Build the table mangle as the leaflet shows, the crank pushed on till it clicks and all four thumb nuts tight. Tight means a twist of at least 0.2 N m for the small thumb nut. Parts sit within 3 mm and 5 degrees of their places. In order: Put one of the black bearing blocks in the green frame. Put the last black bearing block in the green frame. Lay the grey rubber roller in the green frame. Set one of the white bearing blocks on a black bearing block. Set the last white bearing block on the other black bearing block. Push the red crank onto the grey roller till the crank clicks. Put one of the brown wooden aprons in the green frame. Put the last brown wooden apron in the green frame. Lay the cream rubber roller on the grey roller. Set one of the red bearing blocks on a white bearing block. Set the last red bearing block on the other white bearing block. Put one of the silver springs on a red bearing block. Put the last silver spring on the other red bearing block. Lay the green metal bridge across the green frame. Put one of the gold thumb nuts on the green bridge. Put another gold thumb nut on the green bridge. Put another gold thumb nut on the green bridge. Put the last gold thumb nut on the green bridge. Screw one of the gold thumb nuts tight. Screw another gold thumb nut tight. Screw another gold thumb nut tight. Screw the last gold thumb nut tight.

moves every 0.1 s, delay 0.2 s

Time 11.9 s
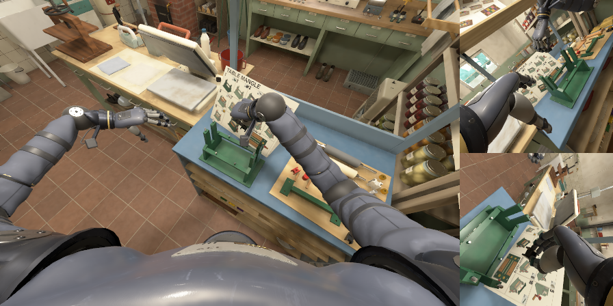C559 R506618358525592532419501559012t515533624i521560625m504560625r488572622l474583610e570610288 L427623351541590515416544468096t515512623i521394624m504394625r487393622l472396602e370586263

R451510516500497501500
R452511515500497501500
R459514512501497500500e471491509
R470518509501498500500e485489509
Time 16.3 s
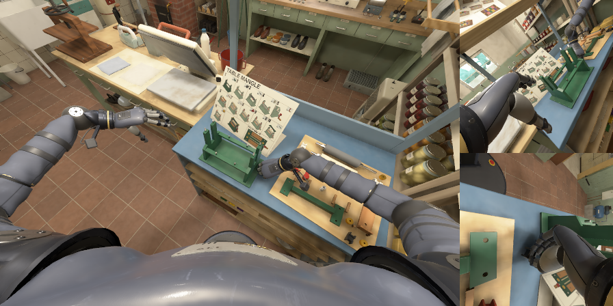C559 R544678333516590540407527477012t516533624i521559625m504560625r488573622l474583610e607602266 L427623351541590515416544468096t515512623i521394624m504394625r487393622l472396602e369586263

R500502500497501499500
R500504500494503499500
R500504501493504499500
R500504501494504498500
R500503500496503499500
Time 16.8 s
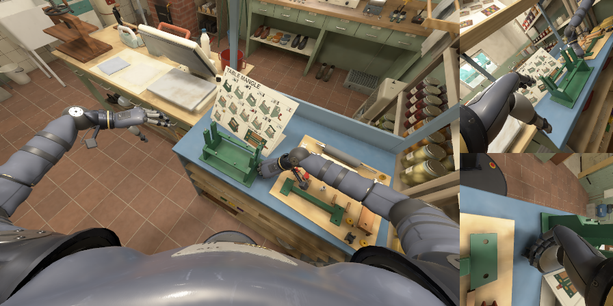C559 R544679332519592534406527478012t516533624i521559625m504560625r488573622l474583610e605603268 L427623351541590515416544468096t515512623i521394624m504394625r487393622l472396602e370586263

hold
hold
R500499500t501504499i500497499r499503500l500501500
R500498500t500501500i500499500r500501500l500501500
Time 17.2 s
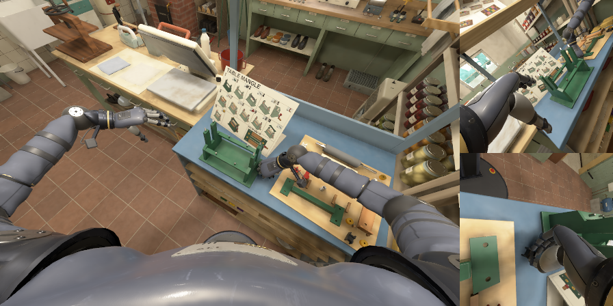C559 R544680332521594529406527480012t516533624i521559625m504560625r488573622l474583610e604603269 L427623351541590515416544468096t515512623i521394624m504394625r487393622l472396602e370586263

Rt500499500i500501500m500501500
R500498500t500498500i500503500m500503500r501501500l500501500
R500493500t500497500i500504500m500504500r500503500l501501500
R500487500t500493500i500509500m500509500r500506500l500504499
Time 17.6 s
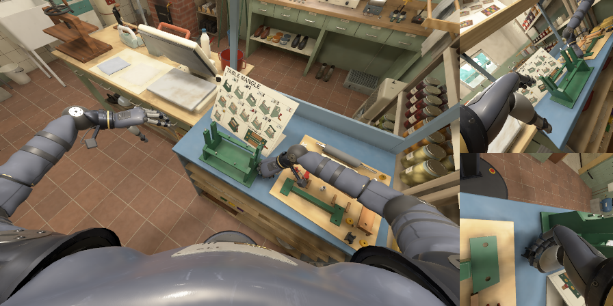C559 R544680332521593529406527480013t516532624i522559625m504560624r488574622l474584610e605603269 L427623351541590515416544468096t515512623i521394624m504394625r487393622l472396602e370586263

R500477500t500492500i500510500m500510500r499506500l500505499
R501472501498499502500t499493500i500509500r499502500l499504499
R503481502491498507500m500504501r499498500l499501500
R506494502485497512500r500494500l499499500
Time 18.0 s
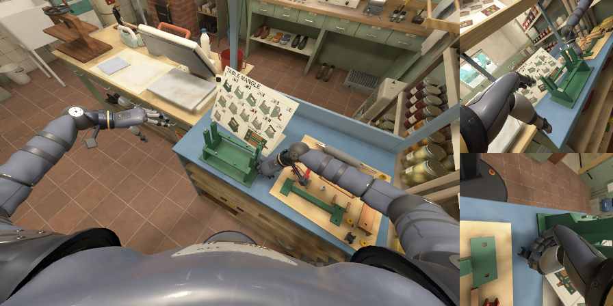C559 R544672332520594529406527480030t516525624i522569625m504570624r488580622l474589609e607600270 L427623351541590515416544468096t515512623i521394624m504394625r487393622l472396602e370586263

R506501504483497515500t500499500r500493500l499499500
R505503504484497515500r500495500l499498500
R503503503487497512500l499496500
R502503501491498508500l500493500
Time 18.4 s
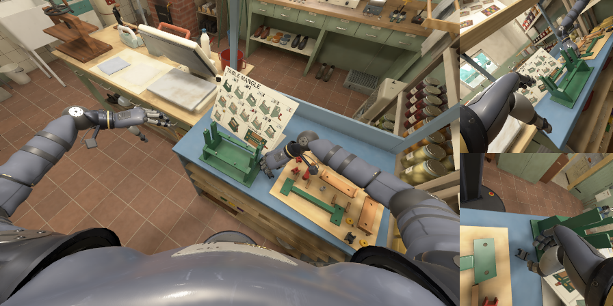C559 R545669332501600508404503472035t515522624i522572625m504572625r488574622l473589609e604600274 L427623351541590515416544468096t515512623i521394624m504394625r487393622l472396602e369586263

R501501500495499504500
Rl501492500
Rl500493500
R500501500
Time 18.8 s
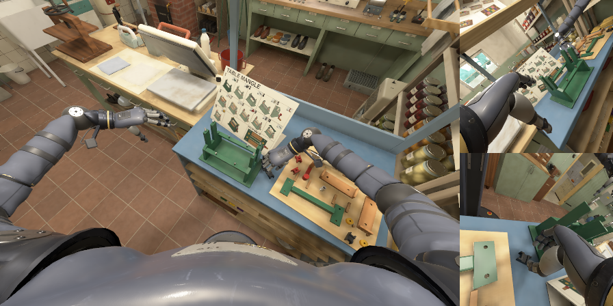C559 R546670333490599497405489470035t515522624i522572625m504572625r488573622l472581609e601601276 L427623351541590515416544468096t515512623i521394624m504394625r487393622l472396602e370586263

R500502500t500496501i499503501m500503500r500503500l500501500
R500508499500499500500
R501516499500497500500t500497500
R501521499500497500500i500501500
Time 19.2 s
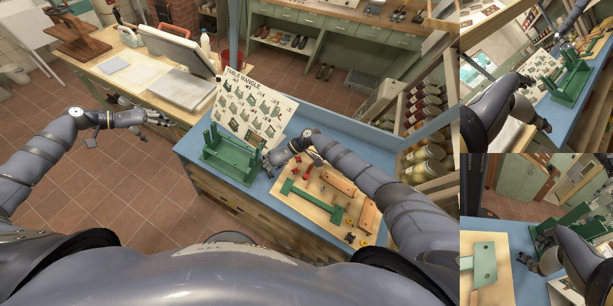C559 R546671333490599497405490470038t515520624i521574625m504574625r488574622l472577609e600601277 L427623351541590515416544468096t515512623i521394624m504394625r487393622l472396602e369586263

R501521500
R500517500500499500500
R500512500
R500506500
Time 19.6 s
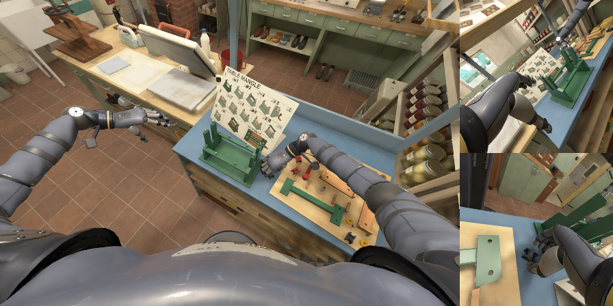C559 R546680332490599496406489467042t515518624i521575626m504575625r488576622l473578609e595604278 L427623351541590515416544468096t515512623i521394624m504394625r487393622l472396602e370586263

hold
hold
hold
Rt500503501i500495500m500495500r500495500l500496500
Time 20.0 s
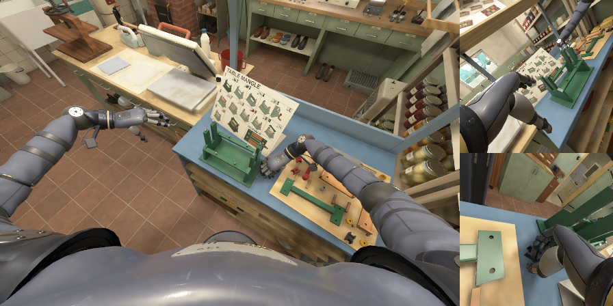C559 R546682333490599496406490466042t515519624i521575626m504575625r488576622l473578609e595605279 L427623351541590515416544468096t515512623i521394624m504394625r487393622l472396602e370586263

Rt500504501i500494500l500495500
R500502499500500500500i500494500m500495500r500495500l500495500
R500502499t500506500i500493500m500494500r500495500l500495500
Rt500507500i500494500m500495500r500495500l500495500
Ri500493500m500494500r500495500l500495500
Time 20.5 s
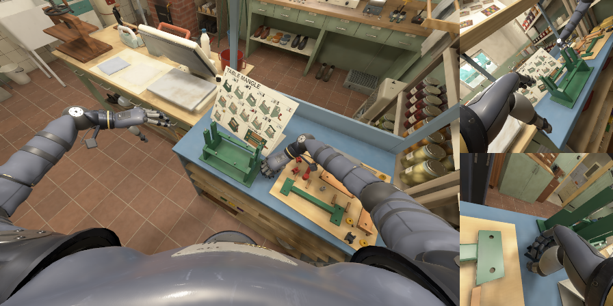C559 R546682333491600497406490466035t515520625i521569626m504570625r488571622l472573609e595604279 L427623351541590515416544468096t515512623i521394624m504394625r487393622l472396602e370586263

Rt500507500i500493500m500494500r500494500l500495500
Rt500507500i500493500m500494500r500495500l500495500
Rt500508499i500493499m500494499r500494500l500495500
Rt500506498i500497499m500499499r500492500l500492500
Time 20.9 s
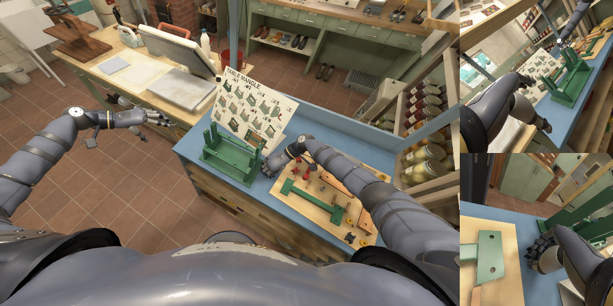C559 R546682333491600497406490466022t515525625i521561626m504563626r488564622l472567609e595604279 L427623351541590515416544468096t515512623i521394624m504394625r487393622l472396602e370586263

Rt501512497i500495498m500499499l500492500
Rt501517495i500493497m501498498
R500500499t501518495i500491497m501496498
R500493499m500495498r500499500
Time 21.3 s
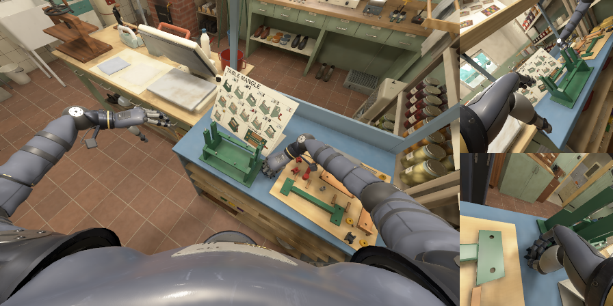C559 R546682333491600497406490466020t515526625i521560626m504562625r488556622l472558609e595605279 L427623351541590515416544468096t515512623i521394624m504394625r487393622l472396602e370586263

R500484500i499490497
R500478501
R500477500e513490500
R500485500e509493500
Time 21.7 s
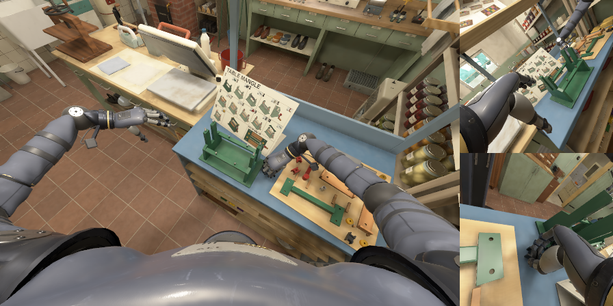C559 R546677332490599497406490466018t515528624i521561626m504562625r488554622l472556609e598603277 L427623351541590515416544468096t515512623i521394624m504394625r487393622l472396602e370586263

hold
hold
R500500500
Rt502515496i499489496r500503500l500503500
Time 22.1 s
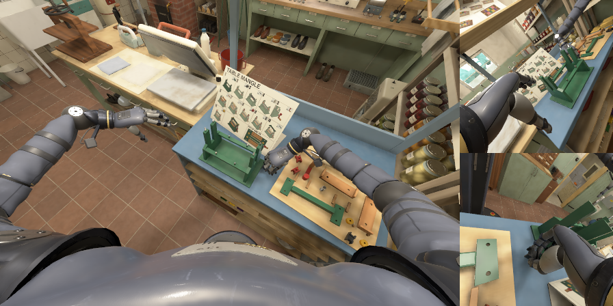C559 R546672332490599496406490466018t515528624i521561626m503562625r488554622l472556609e600601278 L427623351541590515416544468096t515512623i521394624m504394625r487393622l472396602e369586263

Ri499492497r501503500l499506501
Rr501503500
Rt502516496r501503500l499506501
Rr500503500l500506501
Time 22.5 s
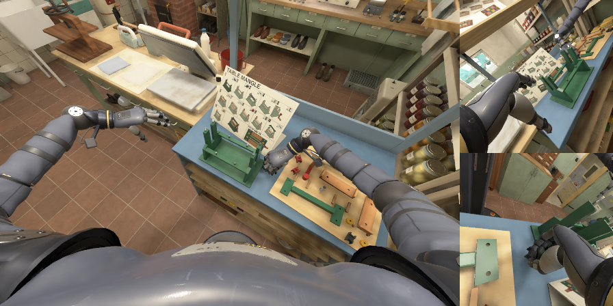C559 R546672332490599496406490466018t515528625i521561626m503562625r488557622l471561610e600601278 L427623351541590515416544468096t515512623i521394624m504394625r487393622l472396602e369586263

Rt501515496r500503500l500506501
Ri500492498r500503500l500506500
Rt500515496r500503500l500506500
hold
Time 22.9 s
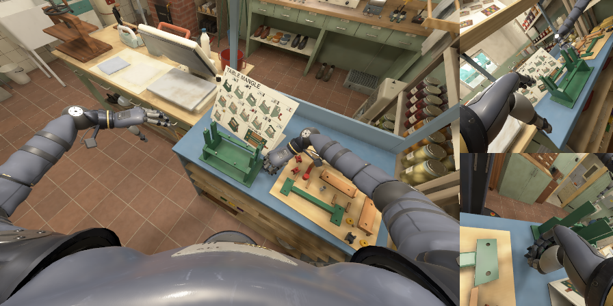C559 R546672332490599496406490466018t516528625i521561626m503562625r489561622l471568611e600601278 L427623351541590515416544468096t515512623i521394624m504394625r487393622l472396602e369586263

hold
R501489490500503500500
R501478479500506500500
R502470470500509500500
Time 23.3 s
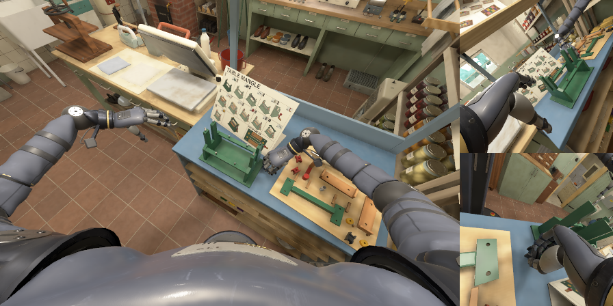C559 R546670331490599496406490468018t515528625i521562626m503562625r489563622l471573611e602600275 L427623351541590515416544468096t515512623i521394624m504394625r487393622l472396602e370586262

R503465465500510500500
R503462464500510500500
R500461466500511501500
R492460472500512501500
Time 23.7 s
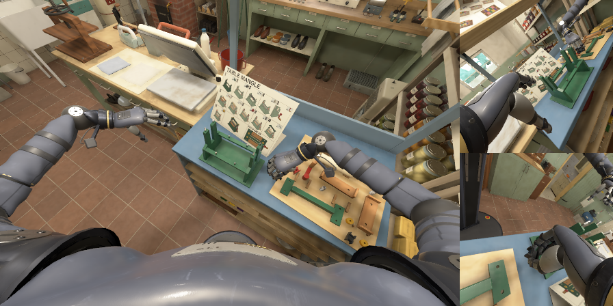C559 R547655317491600499402491482018t515528625i521562626m503562625r489563622l471573611e617593261 L427623351541590515416544468096t515512623i521394624m504394625r487393622l472396602e369586263

R483459481499512501500
R473463497499511501500e503491505
R465469511499510500500
R460474519499508500500
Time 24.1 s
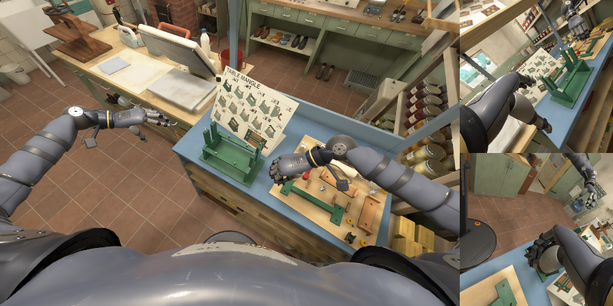C559 R540638309490599501401490500018t515528625i521562626m503562625r489563622l471573611e623585256 L427623351541590515416544468096t515512623i521394624m504394625r487393622l472396602e369586263

R459476524500508501500
R459477525500508501500
R460478523500508500500
R460479524501508500500
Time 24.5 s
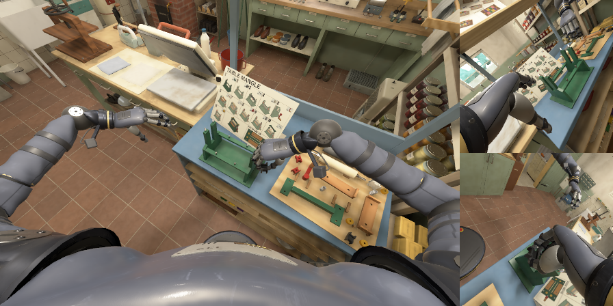C559 R523627319489599501401489513018t515528625i521562626m503562625r489563622l471573611e614591270 L427623351541590515416544468096t515512623i521394624m504394625r487393622l472396602e370586262

R460480526501508500500
R461485529500508500500
R462490533500509500500
R464497536500510500500
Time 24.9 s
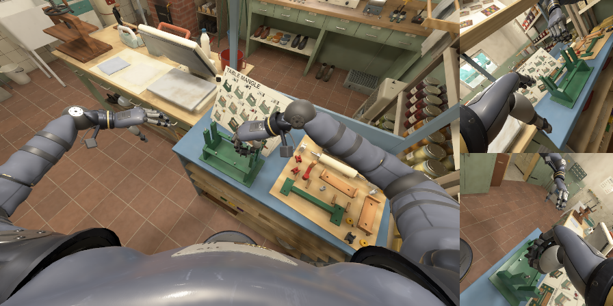C559 R505618331490599502404490525018t515529625i521562626m503562625r489563622l471573611e599594286 L427623351541590515416544468096t515512623i521394624m504394625r487393622l472396602e369586263

R467503539501510501500
R469508540501510501500
R470510541501510500500
R471511541501510500500
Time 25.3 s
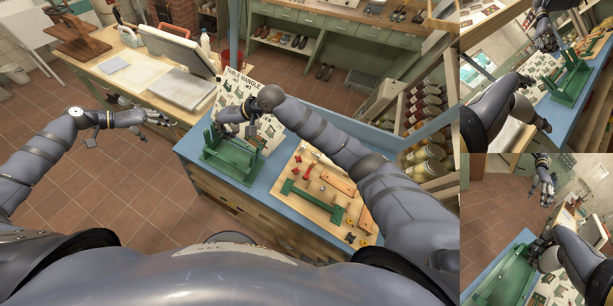C559 R490619348490599503408490539018t515529625i521562626m503562625r489563622l471573611e582594297 L427623351541590515416544468096t515512623i521394624m504394625r487393622l472396602e370586263

R472511540501509500500
R476516533501508500500
R482520525501506500500
R492521514
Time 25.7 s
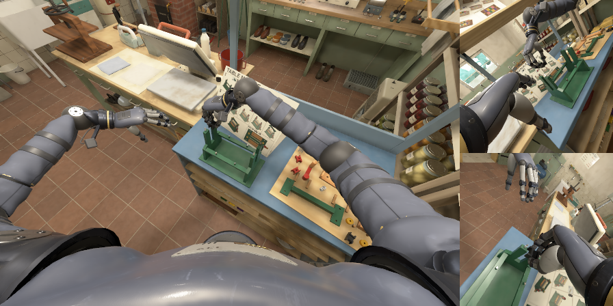C559 R477624365491600504415491551018t515529625i521562626m503562625r489563622l471573611e565593304 L427623351541590515416544468096t515512623i521394624m504394625r487393622l472396602e370586262

R499518504
R502511500501501501500
hold
R501501500501500500500
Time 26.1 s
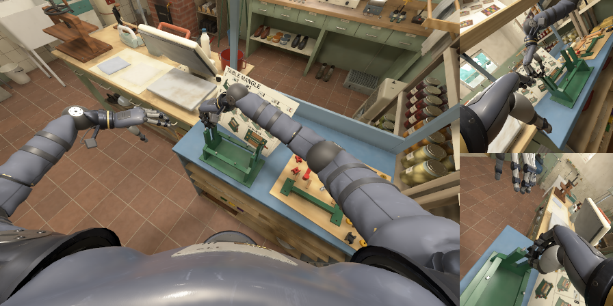C559 R475632369491599505416490553018t515529625i521562626m503562625r489563622l471573611e560594303 L427623351541590515416544468096t515512623i521394624m504394625r487393622l472396602e369586263

hold
hold
R500502500499500501500
R500504501498500501500
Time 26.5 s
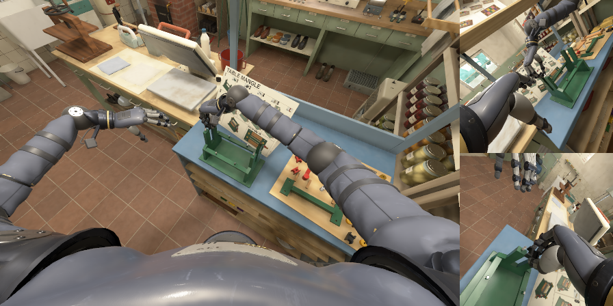C559 R475632369491599506416490553018t515529625i521562626m503562625r489563622l471573611e561594303 L427623351541590515416544468096t515512623i521394624m504394625r487393622l472396602e370586263

R500505501
R500505501
R500505500
R500505499
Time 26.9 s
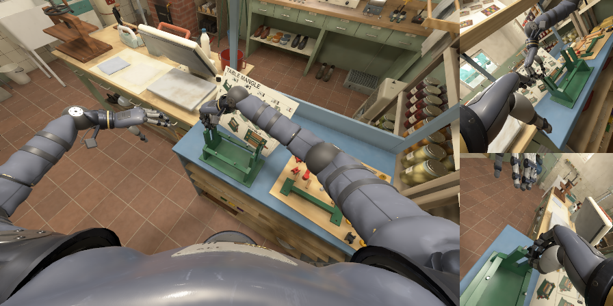C559 R475634369490599504416490554018t515529625i521562626m503562625r489563622l471573611e560595303 L427623351541590515416544468096t515512623i521394624m504394625r487393622l472396602e369586263

hold
hold
hold
R500506500502500499500
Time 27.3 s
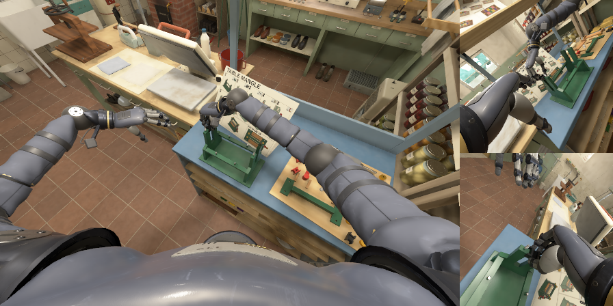C559 R475635369490599504416490554018t515529625i521562626m503562625r489563622l471573611e559595302 L427623351541590515416544468096t515512623i521394624m504394625r487393622l472396602e370586263

R500511500505500497500
R499511498510500494500
R499507497514500491500
R499506497515500491500
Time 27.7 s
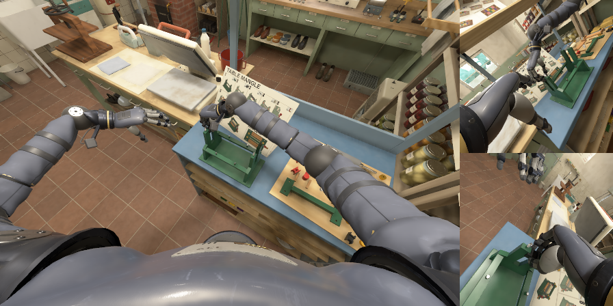C559 R475639369495599512416490553018t515529625i521562626m503562625r489563622l471573611e560597301 L427623351541590515416544468096t515512623i521394624m504394625r487393622l472396602e370586263

R499507498515500491500
R499508498515500490500e499505497
R499509498515500490500
R499509498515500491500
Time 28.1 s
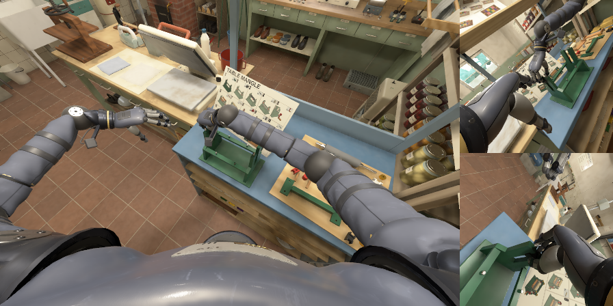C559 R474641369510593535414490550018t516529624i521562626m503562626r489563622l471573611e560599300 L427623351541590515416544468096t515512623i521394624m504394625r487393622l472396602e370586263

R499509498514500491500
R499509498515500490500
R500510498515500490500
R500510499515500490500
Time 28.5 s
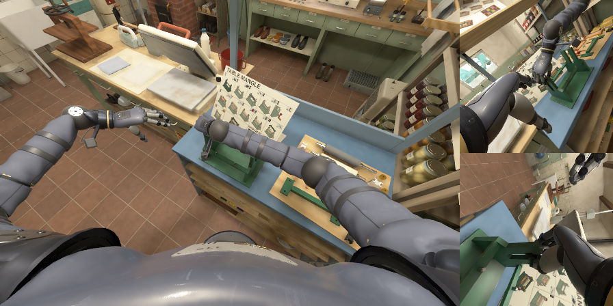C559 R474643368522581554413491548018t516529624i521562626m503562626r489563622l471573611e557603297 L427623351541590515416544468096t515512623i521394624m504394625r487393622l472396602e369586263

R500510499515500490500
R500510499515500490500
R500512499514500491500
R500513500512500492500
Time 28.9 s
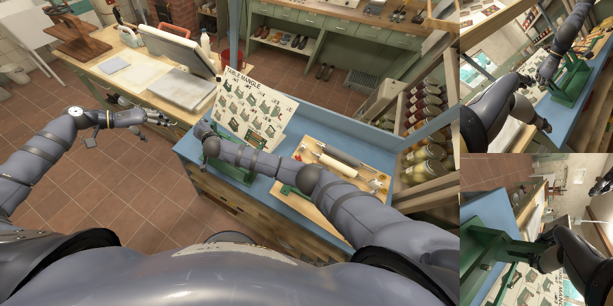C559 R474646368533563571412493546018t515529624i521562626m503562626r489563622l471573611e554607293 L427623351541590515416544468096t515512623i521394624m504394625r487393622l472396602e370586263

R501516501509500494500
R501519501
R501520501m500498499r500503499l501506500
R501520501e494501498
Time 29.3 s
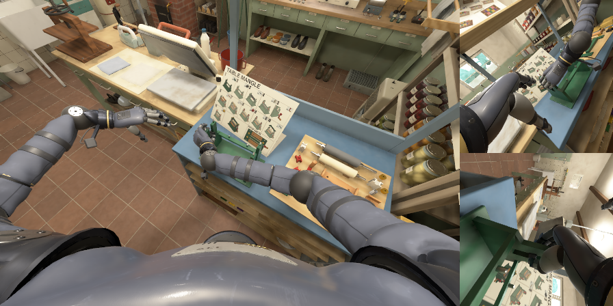C559 R474652368537550578411495546017t515529624i521562626m504560624r489563622l471573611e550611290 L427623351541590515416544468096t515512623i521394624m504394625r487393622l472396602e370586263

R501518501i500493498r500503500l501506499
R501513502r500505501l501505499
R501510501m500498500l502504499
Ri499492498r500504500l502502500
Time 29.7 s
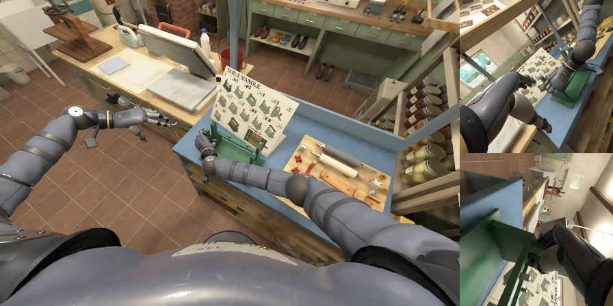C559 R474660368537550578411495546017t515529624i521562626m503560624r489566622l472580610e548611288 L427623351541590515416544468096t515512623i521394624m504394625r487393622l472396602e370586263

hold
R500501502
hold
hold
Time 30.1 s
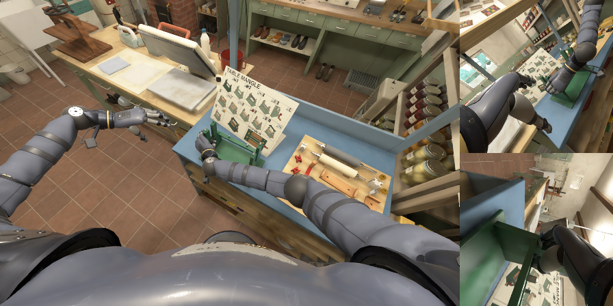C559 R474661368537550578411495545017t515529624i521562626m503560625r488570622l474582610e547612288 L427623351541590515416544468096t515512623i521394624m504394625r487393622l472396602e369586263

R501500502t501511497i500494498r500503500l500502500
R501499502t500504500i500498500m500499500r500501500l500501500
Rt500499500i500501500m500501500
R501498502t500498500i500502500m500503500r500501500l500501500
R501490501t500497499i500503499m500504500r500503500l501501500
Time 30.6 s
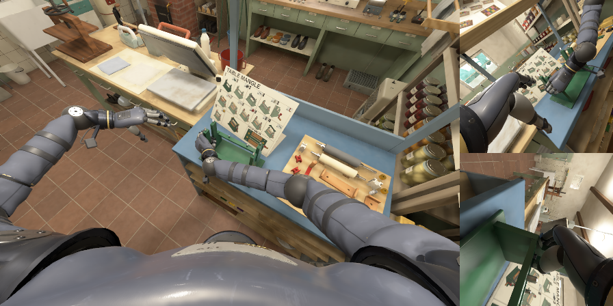C559 R474661368537550578411495545018t515528625i521563627m503560625r488572622l474583610e548612288 L427623351541590515416544468096t515512623i521394624m504394625r487393622l472396602e370586263

R500480501t500496500i500504500m500505500r500504500l501502500
R500473500t500492500i500510499m500510500r500507500l500507498
R500468500499500501500t500495500i500508499r499504500l498508498
R501463500495501503500t500498500i500505499r499500500l498505499e511489512
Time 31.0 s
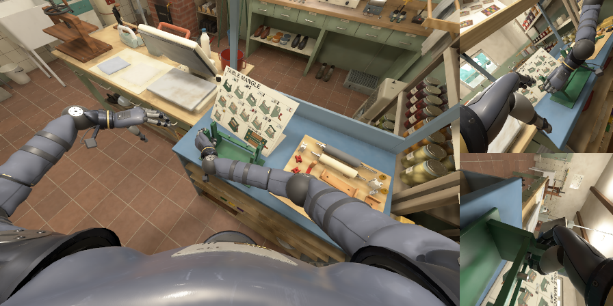C559 R474655368537550578411495546026t515525624i521566626m503564625r488575622l474585610e550610289 L427623351541590515416544468096t515512623i521394624m504394625r487393622l472396602e370586263

R501459501490501506500r499496500l499501500e512485516
R501457502486500508500r500495500l500497501
R501457502485500509500m501501501l500496501
R500461501486500509500l500495500
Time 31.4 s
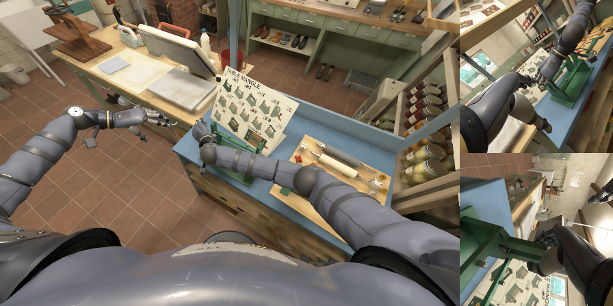C559 R475638368534560572412494547036t515521624i521573625m503572625r487576622l473590609e555605296 L427623351541590515416544468096t515512623i521394624m504394625r487393622l472396602e370586263

R501469501488500508500l500494500
R501482501493500504500l499496500
Rl500494500
Rl500493500
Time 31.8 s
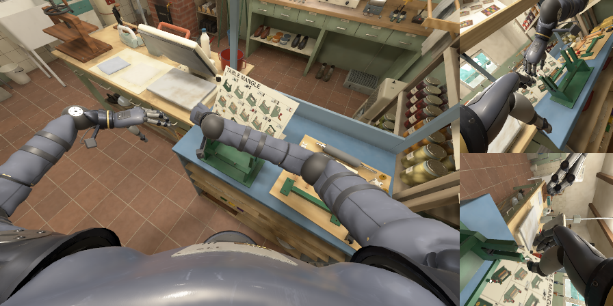C559 R474624368525577559412492548037t515521625i521573625m504573626r488573622l473583609e557599300 L427623351541590515416544468096t515512623i521394624m504394625r487393622l472396602e369586263

Rl500493500
hold
hold
R501500500499500501500
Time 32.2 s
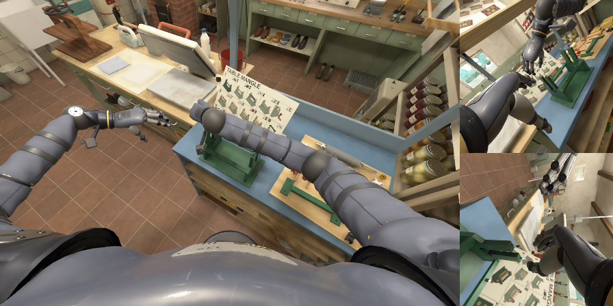C559 R474623368525577559412492548037t515521625i521573625m504573626r488573622l472576610e557599300 L427623351541590515416544468096t515512623i521394624m504394625r487393622l472396602e370586263

R503499500498501501500
R506499500497501501500e500505495
R507500500496501502500e499509492
R509501500495501502500e500510492
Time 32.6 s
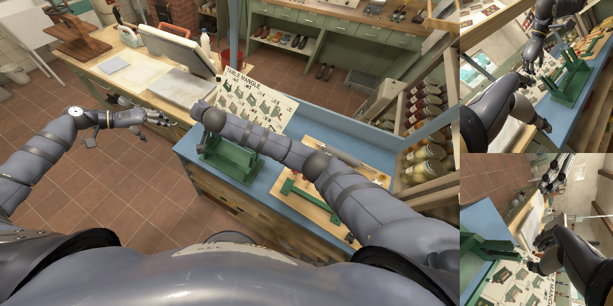C559 R475623368525578557413492549037t515521625i521573625m504573626r488573622l472575610e558600299 L427623351541590515416544468096t515512623i521394624m504394625r487393622l472396602e370586263

R512501501494501502500e500511491
R515502501493502503500e500513488
R518503500492502504500e500514486
R521504500492501504500e500515485
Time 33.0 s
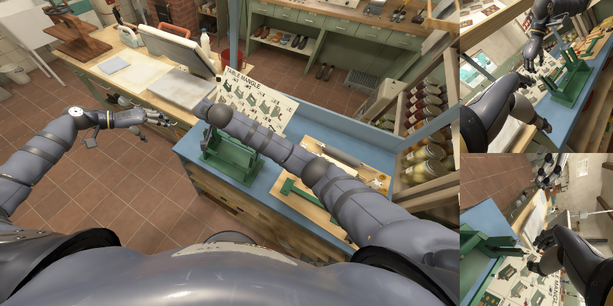C559 R480624368523584550414494551037t515521625i521573625m504573626r488573622l472575610e557605295 L427623351541590515416544468096t515512623i521394624m504394625r487393622l472396602e370586263

R525506500491501504500e500516483
R530509499491501505500e500517481
R534512498491501505500e501517479
R538515496491501505500e501517477
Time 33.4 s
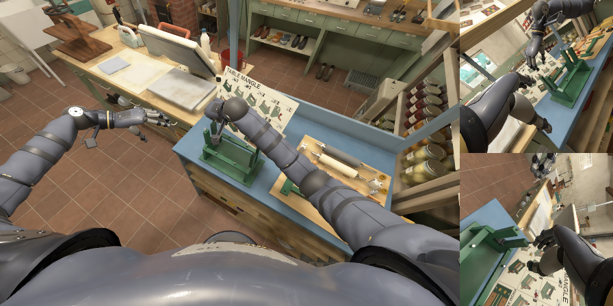C559 R490627368517591537415494553037t515521625i521573625m504573626r488573622l472575610e558612287 L427623351541590515416544468096t515512623i521394624m504394625r487393622l472396602e370586263

R541518494491501506500e500517475
R545521491491501506500e500517474
R549523488492502506500e501516472
R553526484493502507500e501515470
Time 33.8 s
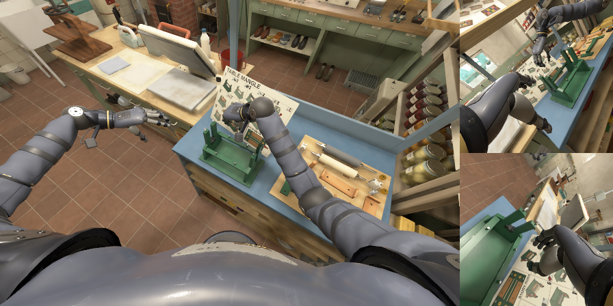C559 R507634365509597524417494555037t515521625i521573625m504573626r488573622l472575610e558620276 L427623351541590515416544468096t515512623i521394624m504394625r487393622l472396602e370586263

R556528479494502507500e501514468
R558529474495502506500e501513467
R559530469496502505500e502511467
R559531464497503505500e502510466
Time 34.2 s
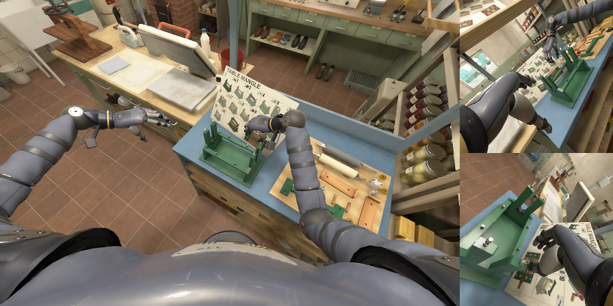C559 R530646356498599515419490558037t515521625i521573625m504573626r488573622l472575610e558626262 L427623351541590515416544468096t515512623i521394624m504394625r487393622l472396602e370586263

R560530459498503504500e501508465
R560528455499504503500e501506466
R558525451499504501500e501504466
R555522447500504500500e501503466
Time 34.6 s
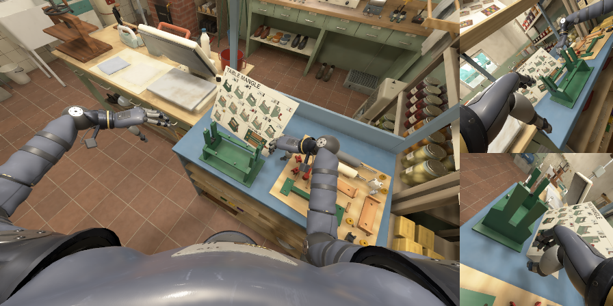C559 R556659339491599512422486562037t515521625i521573625m504573626r488573622l472575610e559630246 L427623351541590515416544468096t515512623i521394624m504394625r487393622l472396602e370586263

R553519444501504499500e501501466
R550515443501504498500e501500467
R547511443501504497500e501498469
R543508443501503496500e501497471
